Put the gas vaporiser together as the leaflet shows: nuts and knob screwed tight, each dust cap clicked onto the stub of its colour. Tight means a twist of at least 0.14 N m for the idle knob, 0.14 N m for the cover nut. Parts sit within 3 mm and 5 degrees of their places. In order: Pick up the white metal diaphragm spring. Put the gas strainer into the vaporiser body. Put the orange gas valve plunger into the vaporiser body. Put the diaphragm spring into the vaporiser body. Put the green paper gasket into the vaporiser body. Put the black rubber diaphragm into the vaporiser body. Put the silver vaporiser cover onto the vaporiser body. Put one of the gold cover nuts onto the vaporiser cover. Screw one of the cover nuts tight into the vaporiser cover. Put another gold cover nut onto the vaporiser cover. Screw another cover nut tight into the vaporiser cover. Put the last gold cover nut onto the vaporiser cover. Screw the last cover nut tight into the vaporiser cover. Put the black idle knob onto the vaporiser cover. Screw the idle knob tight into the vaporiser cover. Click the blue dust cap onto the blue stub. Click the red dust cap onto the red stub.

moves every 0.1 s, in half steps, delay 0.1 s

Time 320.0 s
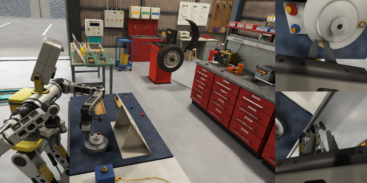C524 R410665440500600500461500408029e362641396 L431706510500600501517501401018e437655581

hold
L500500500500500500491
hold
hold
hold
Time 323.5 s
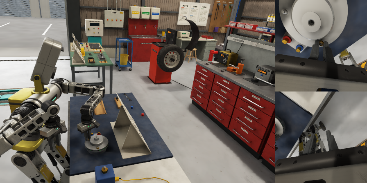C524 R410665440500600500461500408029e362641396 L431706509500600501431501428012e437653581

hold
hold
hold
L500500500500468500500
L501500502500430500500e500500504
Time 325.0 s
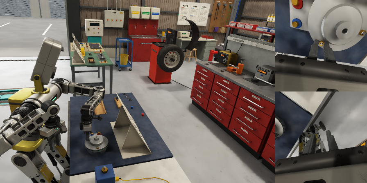C524 R410665440500600500461500408029e362641396 L431706510500600500528500404012e437655581

hold
L500500500500504500500
L500500500500532500500e502490504
L500502500500568500500
L500502500500588500500
L500502500500594500500
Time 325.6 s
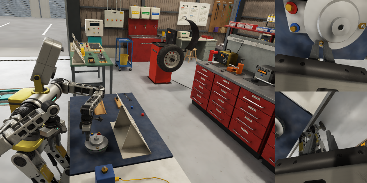C524 R409665440500600500461500408029e362641396 L431706510500600500504500400012e437654581

L502500499500594500500
L501500497500592500500
L501500497500562500500
L501500497499526498500
hold
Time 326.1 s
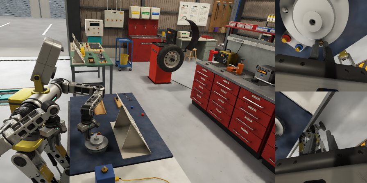C524 R410665440500600500461500408029e362641396 L431706510500600501432500427012e437653581

hold
L501500497498498501514
L501500497498498501506
hold
L500500500500500500500
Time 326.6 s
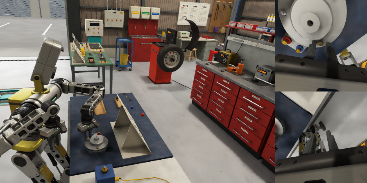C524 R410665440500600500461500408029e362641396 L431706509500600500430500428026e437653581

L500500500500486500500e501492502
L500500500500450500500
L500498500500420500500
L498498501500408500500
L498500501500406500500
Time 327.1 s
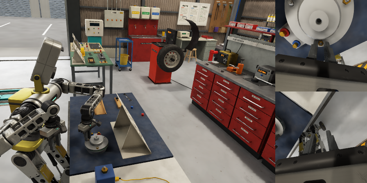C524 R410665440500600500461500408029e362641396 L431706509500600500457500410018e437653581

L501500502500406500500
L501500502500420500500
L500500500500456500500
hold
hold
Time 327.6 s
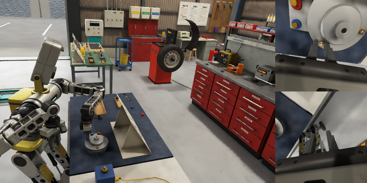C524 R410665440500600500461500408029e362641396 L431706510500600500527500404018e437655582

L500500500500500500489
hold
hold
hold
L500500500500508500495
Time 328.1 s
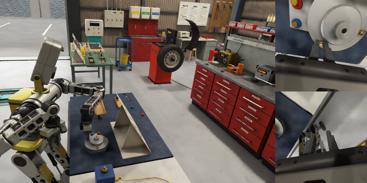C524 R410665440500600500461500408029e362641396 L431706510500600500528500404012e437655581

L500500500500526500500e501492497
L500502500500540500500
L500502500500546500500
L500502500500546500500
L500500500500546500500
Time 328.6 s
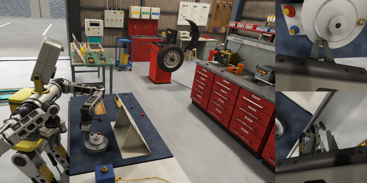C524 R410665440500600500461500408029e362641396 L431706510500600500498500400012e437654581

L500500500500546500500
L500500500500546500500
L500500500500546500500
L500500500500548500500
L500500500500548500500
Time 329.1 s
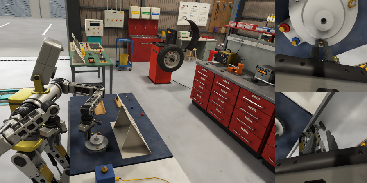C524 R410665440500600500461500408029e362641396 L431706510500600500456500410012e437653582

L500500500500546500500e501490497
L500500500500538500500
L500500500500520500500
L500500500500506500500
hold
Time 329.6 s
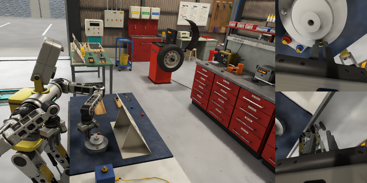C524 R410665440500600500461500408029e362641396 L431706510500600500431500428012e437652582

hold
L500500500500500500515
L500500500500500500506
hold
hold
L500500500500486500500
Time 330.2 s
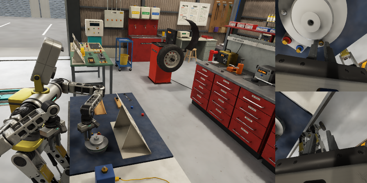C524 R410665440500600500461500408029e362641396 L431706510500600500430500428018e437652582

L500500500500450500500
L500500500500420500500
L500500500500408500500
L500502500500406500500e500502500
L500502500500406500500
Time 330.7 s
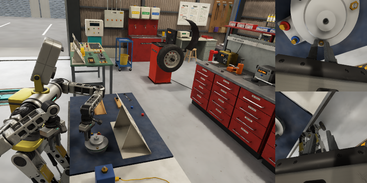C524 R410665440500600500461500408029e362641396 L431706510500600500474500404018e437654582

L500500500500420500500
L500500500500456500500
hold
hold
L500500500500500500489
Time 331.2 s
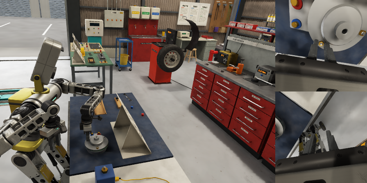C524 R410665440500600500461500408029e362641396 L431706510500600500528500404018e437654581

hold
hold
hold
L500500500500508500500
L500500500500526500500
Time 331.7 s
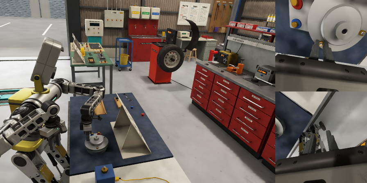C524 R410665440500600500461500408029e362641396 L431706510500600500527500404012e437654581

L500500500500540500500
L500500500500546500500
L500500500500546500500
L500498500500546500500
L500498500500546500500
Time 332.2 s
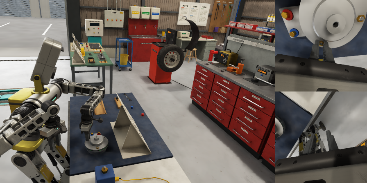C524 R410665440500600500461500408029e362641396 L431706510500600500490500401012e437654581

L500498500500548500500
L500498500500548500500
L500498500500546500500
L500498500500546500500
L500498500500546500500e501490497
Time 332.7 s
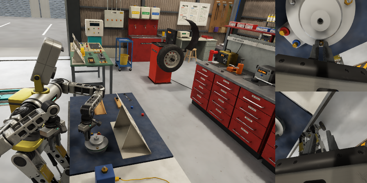C524 R410665440500600500461500408029e362641396 L431706510500600500448500414012e437653582

L500498500500540500500
L500498500500522500500
hold
hold
L500498500500500500515
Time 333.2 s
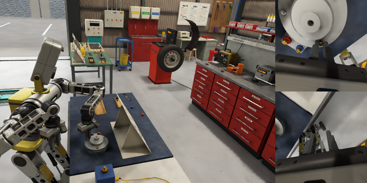C524 R410665440500600500461500408029e362641396 L431706509500600500431500428012e437652581

L500498500500500500506
hold
hold
L500500500500486500500
L500500500500450500500
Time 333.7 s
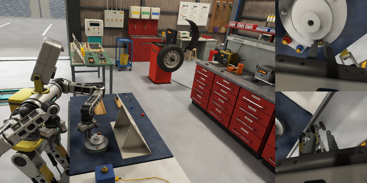C524 R410665440500600500461500408029e362641396 L431706509500600500431500427018e437652582

L500502500500420500500
L499502498500408500500
L499500498500406500500e500500500
L500500500500406500500
L500500500500420500500
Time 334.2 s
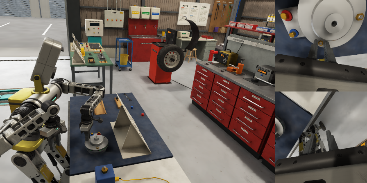C524 R410665440500600500461500408029e362641396 L431706509500600500500500400018e437654581

L500502500500456500500
hold
hold
L500500500500500500489
hold
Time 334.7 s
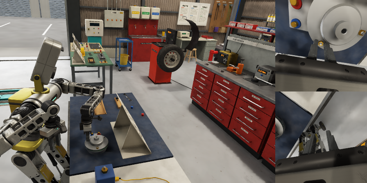C524 R410665440500600500461500408029e362641396 L431706509500600500528500404018e437654581

hold
hold
L501500497500508500500
L499500498500526500500
L499500498500542500500
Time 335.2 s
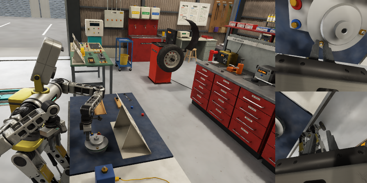C524 R409665440500600500461500408029e362641396 L431706510500600501524501403012e437654581

L499500498500548500500
L501500497498548501500
L501498497498550501500
L502498499500546500500
L500498500500534500500
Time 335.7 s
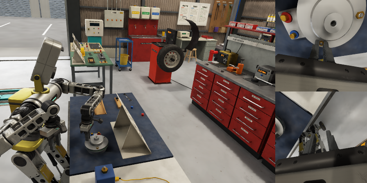C524 R410665440500600500461500408029e362641396 L431706510500600501483501402012e437654581

L499498498499524498500
L499498498499520498500
L499498498500518500500
L499498498500518500500
L499498498498518501500
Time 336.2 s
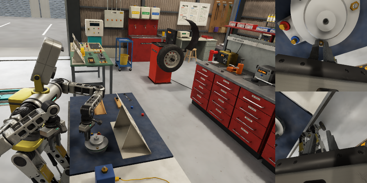C524 R410665440500600500461500408029e362641396 L431706510500600501465501406013e437653581

L499498498498518501500
L499498498500518500500
L499498498500518500500
L499498498500516500500
L499498498500516500500
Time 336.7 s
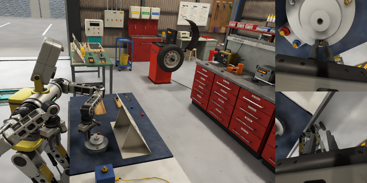C524 R410665440500600500461500408029e362641396 L431706509500600500451501413013e437653581

L499500498500522500500
L499500498498532501500e501492502
L499500498498534501500
L499500498500522500500
hold
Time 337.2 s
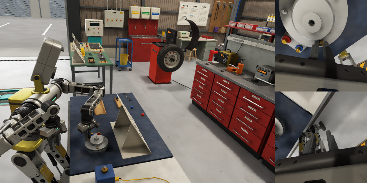C524 R410665440500600500461500408029e362641396 L431706509500600500431500427014e437652581

hold
L499500498500500500514
L499500498500500500505
L500500500500496500500
L501500502500468500500
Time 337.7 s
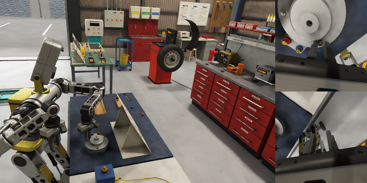C524 R409665440500600500461500408029e362641396 L431706509501600500430501428019e437652581

L499500503500432500500
L498500501500410500500
L500500500500406500500
L500502500500406500500e499506498
L500502500500408500500
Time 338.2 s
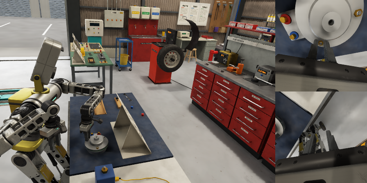C524 R410665440500600500461500408029e362641396 L431706509500600501491501400019e437654581

L500500500500438500500
L500498500500474500500
hold
L500500500498500501489
hold
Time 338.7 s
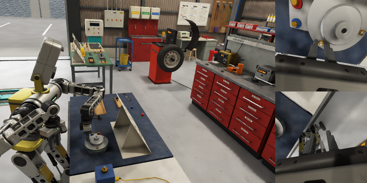C524 R410665440500600500461500408029e362641396 L431706509500600501528501404018e437655581

L500500500
hold
L500500500502502499500
L500500500500516500500
L500502500500534500500
L500502500500544500500
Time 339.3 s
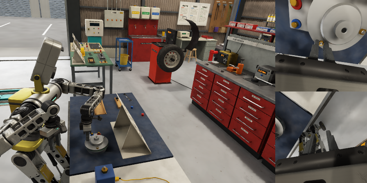C524 R410665440500600500461500408029e362641396 L431706509500600500523500403014e437655581

L500500500500546500500
L500500500500546500500
L502500499500546500500e501492497
L502500499500546500500
L500500500500546500500
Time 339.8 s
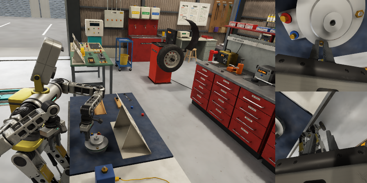C524 R410665440500600500461500408029e362641396 L431706510500600501481501402012e437654581

L499500498500548500500
L500500500500484500500
hold
hold
hold
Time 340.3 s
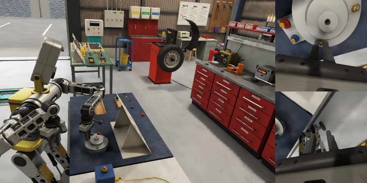C524 R410665440500600500461500408029e362641396 L431706509500600500472500404012e437654581

hold
L500500500500502500515
L500500500500502500508
hold
hold
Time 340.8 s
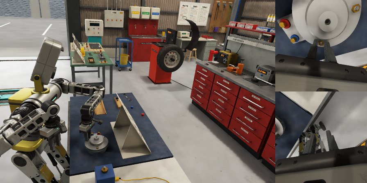C524 R410665440500600500461500408029e362641396 L431706509500600500471500404020e437654581

L500498500
L500492500
L500482500
L500474500
L500470500
L500468500
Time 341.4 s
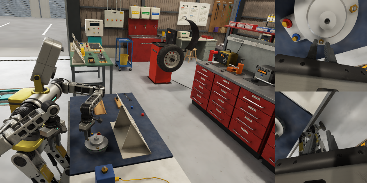C524 R410665440500600500461500408029e362641396 L431703509500600500471500404020e437652581

L500472500
L498480501
L498488501
L500494500
hold
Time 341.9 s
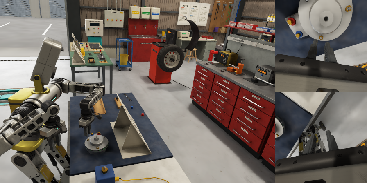C524 R410665440500600500461500408029e362641396 L431697510500600500471500404020e437649581

hold
L499490516500500500504
L499478534
L502468553
L502466566500504500500
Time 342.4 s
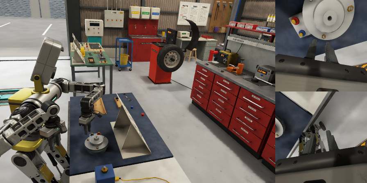C524 R410665440500600500461500408029e362641396 L431694513500600500471500404024e437648584

L504476579500516500500e488486580
L506490589501526502500e481492588
L507498590501532502500
L510500587500532500500
L510502587502532499500
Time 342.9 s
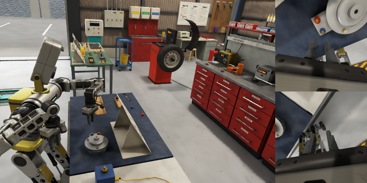C524 R410665440500600500461500408029e361641396 L432689534500600500456500410024e433646606

L510500587503532501500
L510500587501530502500
L509500589500528500500
L506502589502526499500
L503502586502524499500
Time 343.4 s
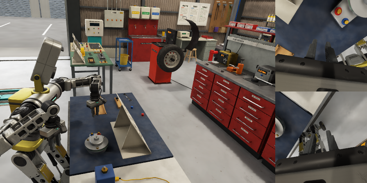C524 R410665440500600500461500408029e361641396 L435689558500600500432500427024e421647628

L503502586500524500500
L502500589500524500500
L502502589503522501500
L503506586503522501500
L505504587500522500500
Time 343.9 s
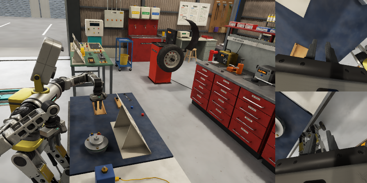C524 R410665440500600500461500408029e361641396 L435689581500600500418500443024e402647644

L505500589500522500500
L502502589500524500500
L504504588500524500500
L510504587502522499500
L514506587502522499500
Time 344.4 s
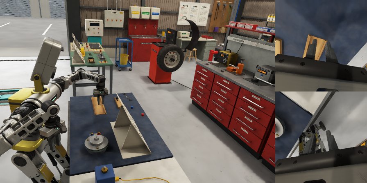C524 R410665440500600500461500408029e361641396 L436690605500600499408500462024e383646653

L524510584500522500500
L533514580500520500500
L540518576502518499500
L542518575502518499500
L540516576502520499500
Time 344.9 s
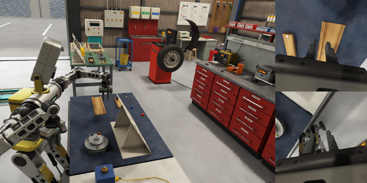C524 R410665440500600500461500408029e361641396 L444693627500600500402500480024e377645654

L539514577502520499500
L539512577502518499500
L539510577500518500500
L541512578500520500500e536502491
L544514579502520499500e543500487
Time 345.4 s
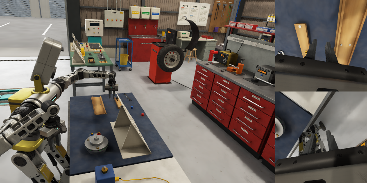C524 R410665440500600500461500408029e361641396 L454697648500600499400500497024e382647653

L544512579502518499500
L540514576502518499500
L531528563502514499500
L522544543502510499500
L511548521502506499500
